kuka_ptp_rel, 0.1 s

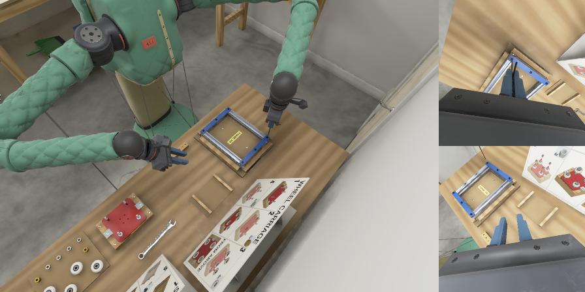R joints 71 80 -65 127 99 -53 -11, 661 -326 170, 41 58 -70, 81 -58 0, 22. L joints 108 27 -104 95 -75 83 88, 796 13 158, 0 0 -100, 38 -92 0, 2. Torso joints 591. Base. Camera 1018 -549 974, -32 37 -87, 74 67 2

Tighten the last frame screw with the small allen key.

L: PTP_REL {A1 -0.19, A2 0.04, A3 -0.09, A4 0.18, A5 -0.20, A6 -0.20, A7 0.13}
L: GRIP(0.0)
